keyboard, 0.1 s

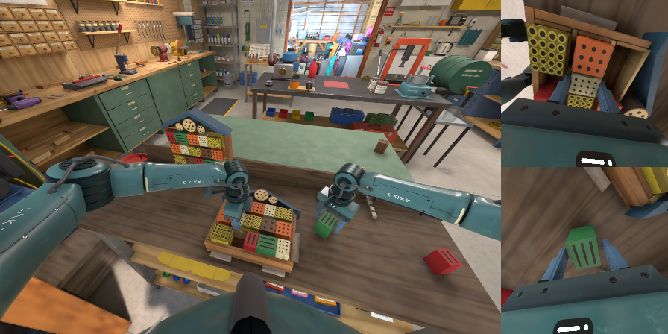R 265 531 344, 0 100 0, -69 0 72, 64. L -39 518 343, 1 100 0, 25 0 97, 47. Base. Head 0 40. Camera 588, 0 64 77, 100 0 0

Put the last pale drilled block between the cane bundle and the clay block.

R> x40 L> f1 z14
